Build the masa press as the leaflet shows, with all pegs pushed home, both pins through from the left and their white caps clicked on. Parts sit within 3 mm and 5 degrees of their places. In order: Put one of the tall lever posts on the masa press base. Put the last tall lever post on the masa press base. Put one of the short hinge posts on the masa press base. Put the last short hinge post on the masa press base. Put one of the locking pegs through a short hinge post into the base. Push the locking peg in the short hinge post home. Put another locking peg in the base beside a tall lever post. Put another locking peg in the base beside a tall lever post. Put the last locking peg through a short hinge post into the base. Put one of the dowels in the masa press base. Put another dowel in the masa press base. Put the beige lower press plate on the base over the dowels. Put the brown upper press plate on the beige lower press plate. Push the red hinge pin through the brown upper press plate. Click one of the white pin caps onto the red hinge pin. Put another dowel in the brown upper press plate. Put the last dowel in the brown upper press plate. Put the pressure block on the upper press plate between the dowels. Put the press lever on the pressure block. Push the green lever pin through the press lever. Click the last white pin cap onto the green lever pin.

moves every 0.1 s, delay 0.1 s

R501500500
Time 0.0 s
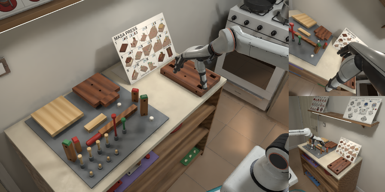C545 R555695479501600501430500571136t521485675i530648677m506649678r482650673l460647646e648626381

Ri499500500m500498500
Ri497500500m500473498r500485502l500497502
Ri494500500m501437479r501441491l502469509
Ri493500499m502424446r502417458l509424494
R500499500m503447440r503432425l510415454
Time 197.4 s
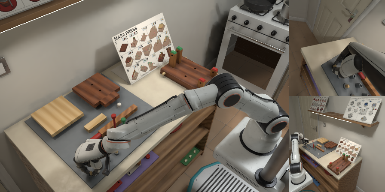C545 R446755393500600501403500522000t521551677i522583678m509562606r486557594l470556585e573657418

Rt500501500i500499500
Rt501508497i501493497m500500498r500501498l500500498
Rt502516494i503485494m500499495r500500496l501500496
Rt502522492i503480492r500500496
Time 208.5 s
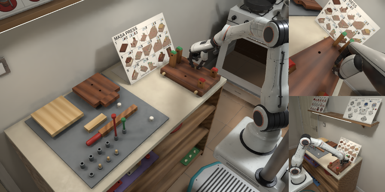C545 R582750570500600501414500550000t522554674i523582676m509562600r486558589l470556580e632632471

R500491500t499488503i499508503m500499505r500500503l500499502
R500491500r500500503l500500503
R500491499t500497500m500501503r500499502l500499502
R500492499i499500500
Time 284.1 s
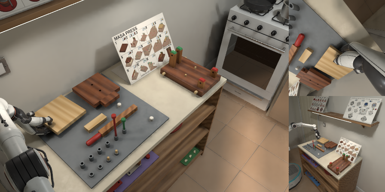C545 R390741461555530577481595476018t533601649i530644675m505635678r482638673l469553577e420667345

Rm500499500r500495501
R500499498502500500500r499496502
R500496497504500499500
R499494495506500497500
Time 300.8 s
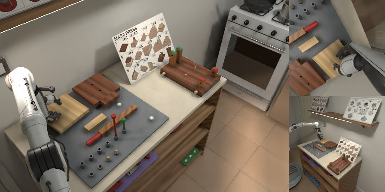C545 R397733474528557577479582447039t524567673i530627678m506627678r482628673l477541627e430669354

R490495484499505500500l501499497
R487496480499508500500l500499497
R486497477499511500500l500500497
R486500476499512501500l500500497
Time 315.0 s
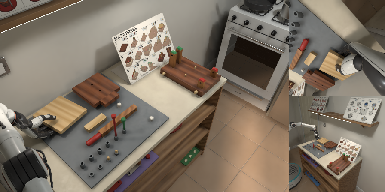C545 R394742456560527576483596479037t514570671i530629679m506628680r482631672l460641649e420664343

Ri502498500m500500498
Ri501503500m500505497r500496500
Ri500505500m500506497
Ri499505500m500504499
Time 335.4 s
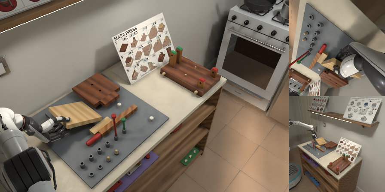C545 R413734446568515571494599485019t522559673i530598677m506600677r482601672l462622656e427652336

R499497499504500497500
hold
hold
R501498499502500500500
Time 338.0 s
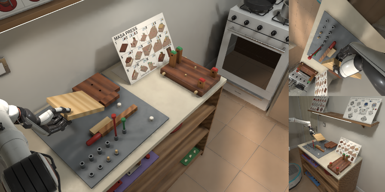C545 R422706436566513574495599487019t523560673i530599677m506600677r482601673l462622656e440636320

R519477486500500501500
R517477487
R515479489
R512484491501501500500
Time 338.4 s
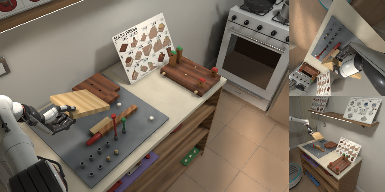C545 R429698431565516574494599485019t523560673i530599677m506601677r482601673l462622656e447631312

R509488494
R505493496
hold
hold
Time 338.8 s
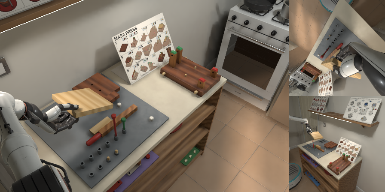C545 R432694429566516574494599484019t523560673i530599677m506601677r482601673l462622656e449630310

hold
R500498499502500500500
B500497500
B500491500
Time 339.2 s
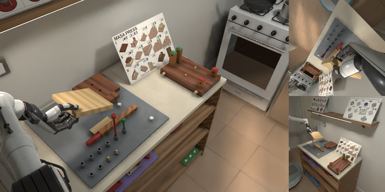C545 R432694429566516574494599485019t523560673i530599677m506601677r482601673l462622656e449630311

B500483500
B500476500
B500469500
B500464500
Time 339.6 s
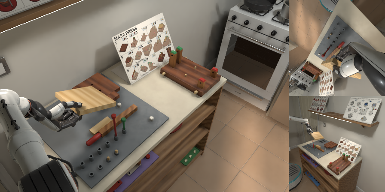C545 R438694434566516574494599485019t523560673i530599677m506601677r482601673l462622656e456630318

B500458501
B500453501
B500447500
B500443500
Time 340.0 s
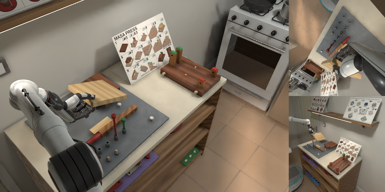C545 R451694447566516574494599485019t523560673i530599677m506601677r482601673l462622656e471630332

B500440501
B500434501
B500432500
R502498500502500500500 B500429500
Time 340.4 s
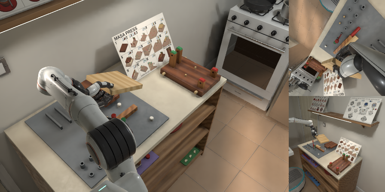C545 R470694466566516574494599485019t523560673i530599677m506601677r482601673l462622656e490630351

B500428500
B500427501
B500426501
B500427500
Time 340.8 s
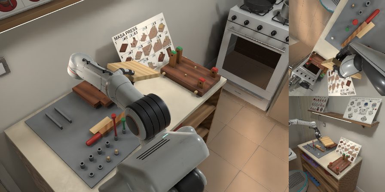C545 R492694488566515574494599485019t523560673i530599677m506601677r482601673l462622656e513630373

B500429500
B500431501
Ri499490499m499492499 B500432501
B500435500
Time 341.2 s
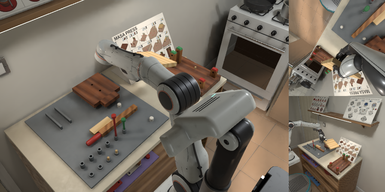C545 R514694510565515574494599485019t523560672i530599677m506601677r482601673l462622656e535630394

B500439500
B500443501
B500446501
B500451500
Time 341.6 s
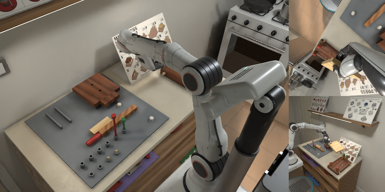C545 R533694528565515574494599485019t524560672i529600678m505601678r482601673l462622656e552630412

B500457500
B500464500
B500470500
B500476500
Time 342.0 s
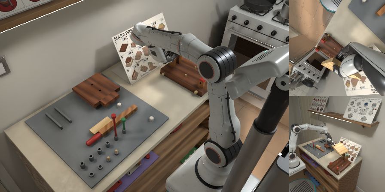C545 R545694541565515574494599485019t524560672i529600678m505601678r482601673l462622656e564630424

B500482500
B500489500
hold
hold
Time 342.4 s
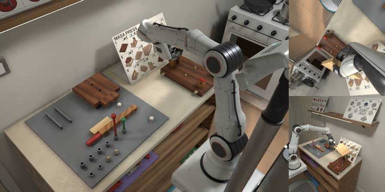C545 R550694546565516574494599485019t524560672i529600678m505601678r482601673l462622656e568630427

R501498498
R505499497t504522489i499488497m500491497
R510500496
R515500494502499501500
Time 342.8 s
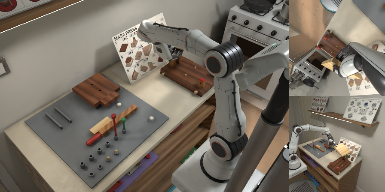C545 R551694545565515574494599485019t524560672i529600678m505601678r482601673l462622656e569630426

R519500493502498502500
R523500491
R524501490501499502500
R524502490502499502500
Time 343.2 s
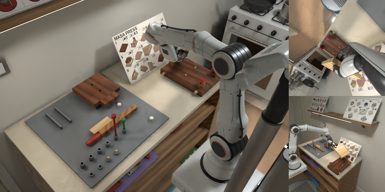C545 R560695542563516576492599485019t523560672i529600678m505601678r482601673l462622656e575627419

R525502490502498502500
R524502490
R524502490501499502500
R519506493
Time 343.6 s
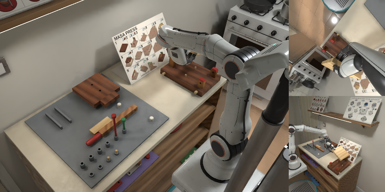C545 R570697538561517577490599486019t523560672i529600678m505601678r482601673l462622656e582626411

R514512496502500502500
R507519500
R503522501502501502500
R501522502
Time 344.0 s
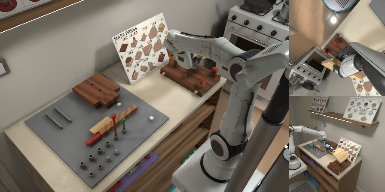C545 R575704538560518578488598487019t523561672i529600678m505601678r482601673l462622656e582626411

R501520502501500502500
R501515501
R500510500
R500504499
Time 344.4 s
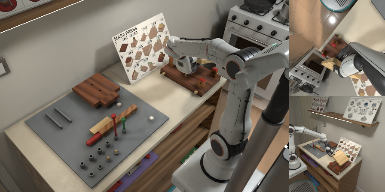C545 R575712538561519577486598487019t524561672i529600678m505601678r482601673l462622656e581626414

hold
R500498499502500501500
R501498499
hold
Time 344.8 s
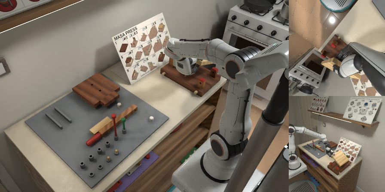C545 R575713538560519577485598487019t523561672i529600678m505601678r482601673l462622656e581626414

hold
hold
R500499500
hold
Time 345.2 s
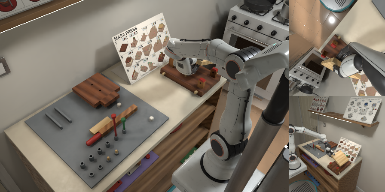C545 R575713538560519577485598487019t523561672i529600678m505601678r482601673l462622656e581626414

Rt503521490i500488498m501490497r500498500
hold
hold
R500501501
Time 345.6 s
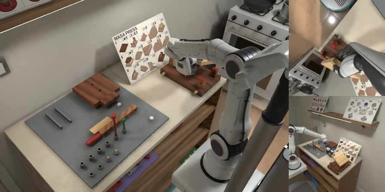C545 R575713539560519577485598487019t523561672i529600678m505602678r482602673l462622656e581626414

R499504502
R499508503502499500500
R498510502
R499513500
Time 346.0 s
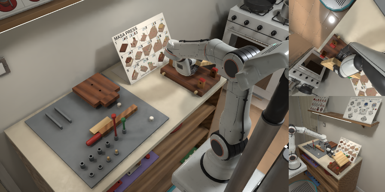C545 R574717540560519578485598487019t523560672i529600678m505601678r482602673l462622656e579626416

R499515499
R500515499
R501515498
R501513498
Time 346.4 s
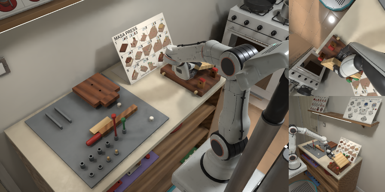C545 R574724540560519578485598488019t523560672i529600678m505602678r482602673l462622656e578627419

R500512498502500500500
R500509498
R500507498
R500502499
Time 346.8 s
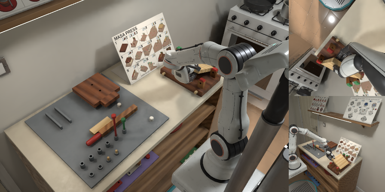C545 R574729539560518578486598488019t523560672i529600678m505602678r482602673l462622656e577628422

hold
hold
R500499499501499501500t503519491i500490498m500490497
R500500500499499502500t503514493i500491498m500491497
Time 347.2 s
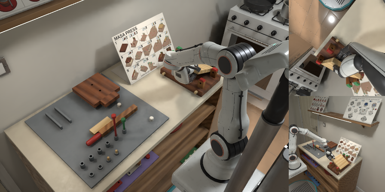C545 R574729539560519578485598488019t523560672i529600678m505602678r482602673l462622656e577627421

R500501500497500503500t502511495i500492499m500492498
R500502500496500503500t502509496i500493499m500493498l499506498
R500503500496500504500t501508497i500494499m500494498
R500504500495500504500t500507498
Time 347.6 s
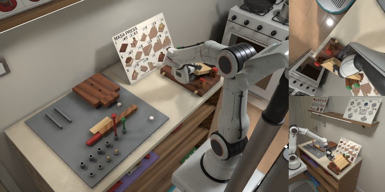C545 R574731539558527577480596481019t524560672i530600678m505601678r482601673l462622656e577628422

R500503500495500504500t500506498i500494499m500495499
R501503500495500504500t500505498
R501502500496500503500i500495499
R500502500498500503500t500504499
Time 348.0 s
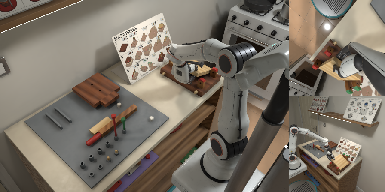C545 R574733539557536574476593474018t524561672i530600678m505600678r482601673l462623656e577628423

R500501500499500502500
hold
hold
R501499500500500500500
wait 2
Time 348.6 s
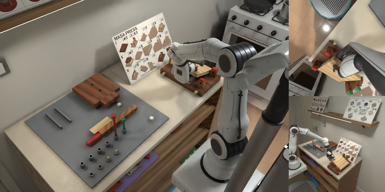C545 R573734540556537574474593473018t524560672i530600678m505600678r482601673l462623656e577628423

R501500499499500501500
R501501499
R501502499498499501500
R500503499t500504498
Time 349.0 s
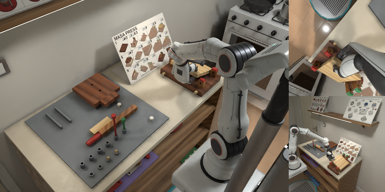C545 R574735540555539574474592471018t524560672i530600678m505600678r482601673l462623656e578628424

R500502499499500501500
R500502499498500501500
R500502499498500502500
R500503499
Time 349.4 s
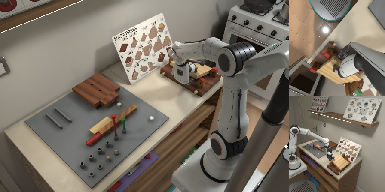C545 R573736539554542573473591468017t524561672i530600678m505600678r482601673l462623656e577628425

R500503499499500501500
R500503499498500501500
R499502499
R499502498
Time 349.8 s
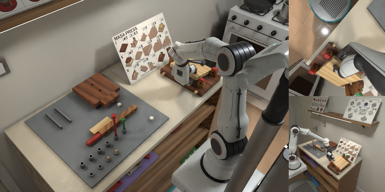C545 R573738539554544572472590466017t524561672i530600678m505600678r482601673l462623656e577628426

R499503498
R499503498
R500502499
R500500499499499501500
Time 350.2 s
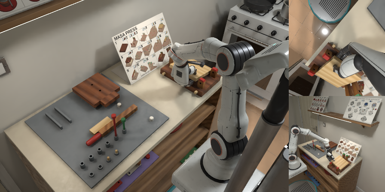C545 R573740539554544572472590467017t524561672i530600678m505600678r482601673l462623656e577629426

hold
hold
R501500500499500501500
R501501500497500503500
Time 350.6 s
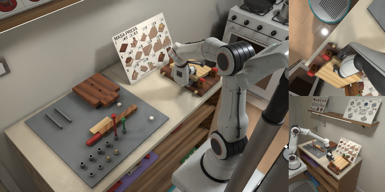C545 R573740539553545571471589465017t524561672i530600678m505600678r482601673l462623656e577629427

R501501500496500504500i499495499
R501501500495500504500
R501501500495500504500t500504499
R500500500496500504500
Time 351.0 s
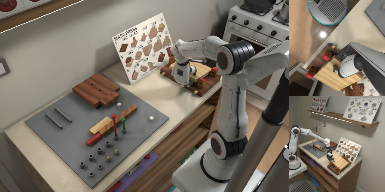C545 R573741539551553568467585459018t523560672i529600678m505600678r482601673l462623656e577629428

hold
R500500499499500501500
hold
hold
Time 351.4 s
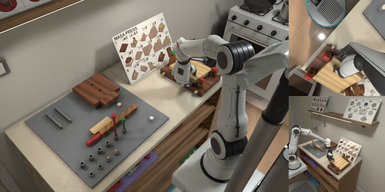C545 R573742539550555567466584457018t523560672i529600678m505600678r482602673l462623656e577629429

R500499500500500501500
Rt500504499i500496500m500497499l500503499
Rt500501500i500499500m500499500r500499500l500502500
R501499499500500500500t500499500i500501500m500501500r500501500l500501500
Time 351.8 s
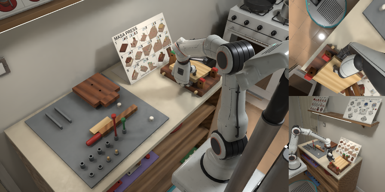C545 R573742539550555567465584457019t523560672i529600679m505600678r482602674l462623656e577629429

Rt500499500m500501500r500501500l500501500
Rt500498500i500501500m500502500r500502500l500501500
Rt500497500i500502499m500503499r500502500l500502499
R500499499t500496500i500503499m500504499r500503500l500503499
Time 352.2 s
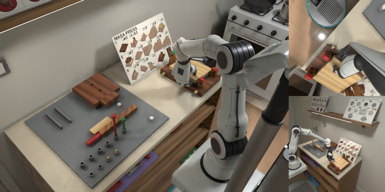C545 R573742539550555567466584457023t523558672i529603678m505602678r482604674l461624656e577629429

Ri500503500m500504500l500501500
Rm500504500r500501500l500499501
R500500499i500500501m500504500r500498500l500497501
Ri500497500m500504500r500497500l500496501
Ri500496500m500504501r500496500l500496501
Ri500496500m500505501l501496501
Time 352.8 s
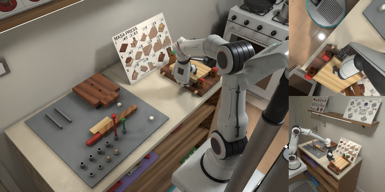C545 R573741539550555567465583457027t523555672i529603678m505603677r482604674l461622656e577629429

R500501500499500500500i500496500r500497499l501496500
R500502500497500500500l500496500
R500503498497500501500i500497499m500506501r500497499
R499504494498500501500i500497499l500499500
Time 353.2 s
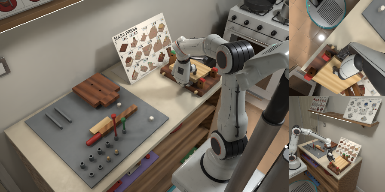C545 R572742539549558565464582455026t523555672i529601678m505603677r482602673l461617657e577630430

R498504492499500500500l501496500
R498504491m500506501l501494500
R498504491r500499500l500494500
R498503491m500507502l500496500
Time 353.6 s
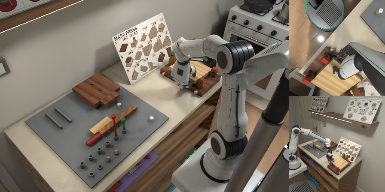C545 R571743536549558565464581454025t523555672i529600678m505603677r482602673l462611657e577629429

R498502492l500496500
R498502493m499508502r500501500l500496500
R498502493m499508502l500495500
R498501493i499497500m499509503l500496500
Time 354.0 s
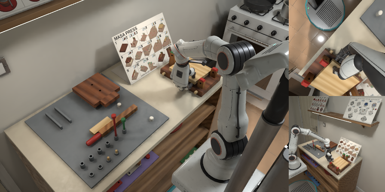C545 R570744533549558565464581454027t523555672i529600678m505605678r482602673l462606657e577629427

R499500493l500496500
R499501491i500501500l500496499
R497499488t500495502m501499500
R495495487t499486503m501492498r500499500l500500499
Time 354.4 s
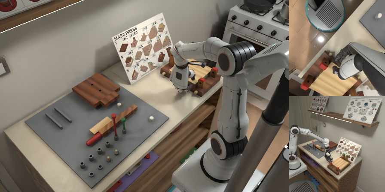C545 R569744529549558565464581454030t523554673i529599678m504611680r482602673l462600656e578628424

R497496490t499484503m501491498
Rt499486502i501500500m501492498r500498499l499502499
Rt499492501
Rt500495501l500502500
